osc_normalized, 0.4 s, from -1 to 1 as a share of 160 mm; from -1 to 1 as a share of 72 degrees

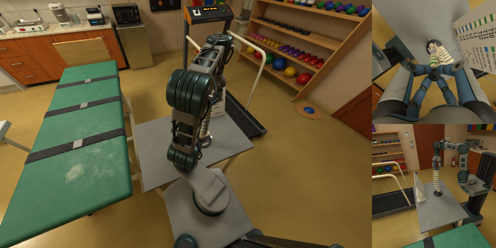R 439 -177 418, 0 0 -100, 22 -98 0, 24, tips 0 -21 157, 22 0 157, 0 22 157, -20 0 157. Base. Head -22 52. Camera 10 135 858, 58 -23 -78, -37 -93 0

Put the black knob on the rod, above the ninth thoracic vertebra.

[0.001, 0.002, 0.000, 0.004, 0.003, -0.589, 0.89, 0.000, 0.000, 0.000, 0.000, 0.000, 0.000, 0.000, 0.000, 0.000, 0.000, 0.000, 0.000, 0.000, 0.000, 0.000, 0.000, 0.000]
